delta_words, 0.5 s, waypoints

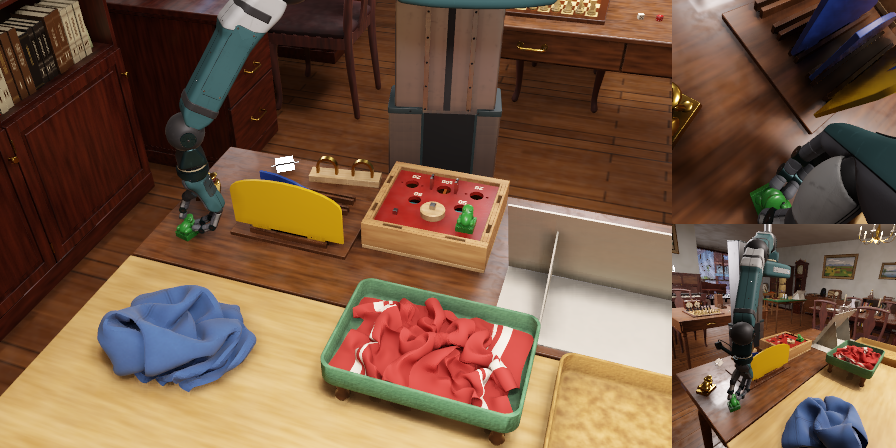R -357 936 1218, -59 80 12, 78 60 -16, 19, tips 15 27 124, 21 60 125, 4 63 125. Base. Camera 972, -3 62 78, 100 5 0

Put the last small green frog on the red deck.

R right 1 down 2 near 3 cw 11 close 14t501510498i499494498m500498499 B500500500
